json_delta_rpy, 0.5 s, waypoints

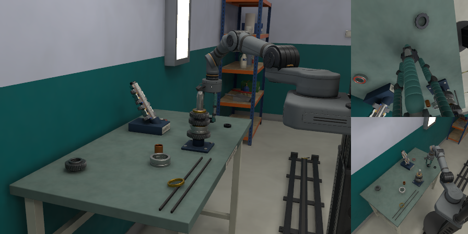R 539 -444 60, 1 0 -100, -98 -21 -1, 57. Base. Camera 116 1285 516, 32 -91 -25, -94 -34 2

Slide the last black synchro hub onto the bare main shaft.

{"arm": {"position": {"x": -12.9, "y": 146.2, "z": 134.7}, "rotation": {"roll": 0.1, "pitch": 0.1, "yaw": 5.1}, "grip": 0.34}, "base": {"forward": 0.0, "left": 0.1, "turn_left": 0.0}}
